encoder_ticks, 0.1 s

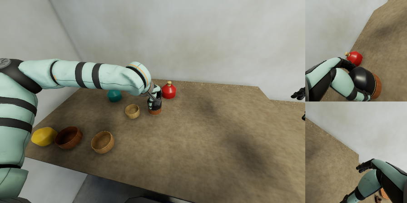R joints 120 104 -89 124 -128 94 -140, 478 -355 200, 0 1 -100, 93 -38 0, 81, tips 13 -10 103, 18 89 104, 3 89 105. L joints 106 63 -80 121 89 -83 93, 513 90 111, 4 6 -100, -95 32 -2, 60, tips 13 -4 105, 20 -76 106, 5 -76 105. Torso joints 176. Base. Head 12 32. Camera 193 18 435, 69 18 -70, 20 -98 -5
3416,3233,1034,3458,591,3122,459,81,13,-10,103,18,89,104,3,89,105,3249,2763,1143,3425,3062,1100,3107,60,13,-4,105,20,-76,106,5,-76,105,176,0,0,2048,2185,2415

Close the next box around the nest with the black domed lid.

3416,3233,1034,3458,590,3123,459,81,13,-10,103,18,89,104,3,89,105,3233,2858,1156,3454,3080,1117,3061,44,14,-25,104,19,-65,106,5,-64,103,176,0,0,2048,2186,2416
